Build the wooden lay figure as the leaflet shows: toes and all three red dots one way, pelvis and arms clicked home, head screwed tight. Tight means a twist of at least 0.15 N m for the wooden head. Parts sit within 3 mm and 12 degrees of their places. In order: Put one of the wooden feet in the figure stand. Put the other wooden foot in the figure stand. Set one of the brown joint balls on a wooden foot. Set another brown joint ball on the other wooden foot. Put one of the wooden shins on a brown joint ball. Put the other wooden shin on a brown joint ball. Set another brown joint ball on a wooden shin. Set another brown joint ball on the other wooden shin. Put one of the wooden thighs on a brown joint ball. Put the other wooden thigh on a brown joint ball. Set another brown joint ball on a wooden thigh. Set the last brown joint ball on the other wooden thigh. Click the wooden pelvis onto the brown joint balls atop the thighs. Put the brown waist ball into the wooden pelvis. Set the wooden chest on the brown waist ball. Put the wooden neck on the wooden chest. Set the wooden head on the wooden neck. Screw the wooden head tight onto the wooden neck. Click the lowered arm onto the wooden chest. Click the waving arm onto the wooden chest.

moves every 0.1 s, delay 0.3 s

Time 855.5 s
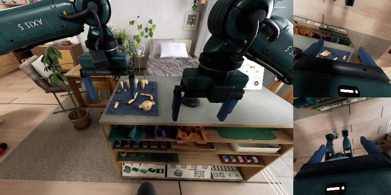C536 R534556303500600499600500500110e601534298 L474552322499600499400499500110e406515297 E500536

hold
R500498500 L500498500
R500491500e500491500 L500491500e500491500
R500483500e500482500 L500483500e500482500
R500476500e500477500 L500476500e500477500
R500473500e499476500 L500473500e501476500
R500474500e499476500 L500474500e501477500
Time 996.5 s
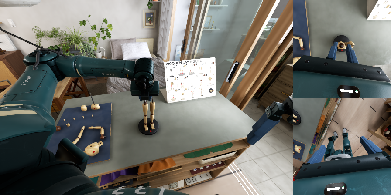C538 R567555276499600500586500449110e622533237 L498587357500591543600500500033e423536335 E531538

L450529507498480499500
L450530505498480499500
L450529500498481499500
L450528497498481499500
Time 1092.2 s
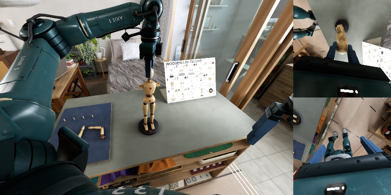C538 R567555276499600500586500449110e622534237 L503556359500600500526500597033e434517335 E531538

hold
L500501500500522500500
L500501500500544500500
L500501500500553500500
L500502500501553500500
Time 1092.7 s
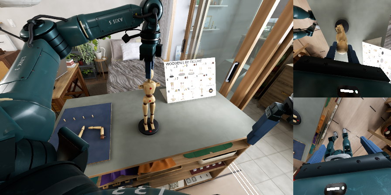C538 R567555276499600500586500449110e622534237 L503557359500600500526500597033e434518335 E531538

L500502500501554500500e498502500
L500502500500554500500
L500502500500554500500
L499502500500554500500
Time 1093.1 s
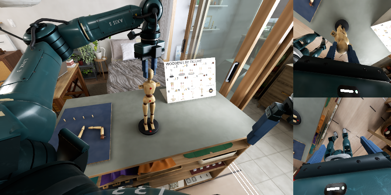C538 R567555276499600500586500449110e622534237 L503557359500600500582500558033e434520336 E531538

L499502500500554500500
L499502500501554500500
L499502500501553500500
L499502500500554501500
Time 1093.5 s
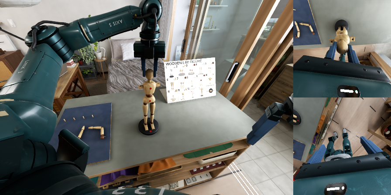C538 R567555276499600500586500449110e622534237 L503557359500600500599500483033e434521336 E531538

L499502500500554501500e502501501
L499502501501554501500
L499502501501554500500
L499502501501554500500
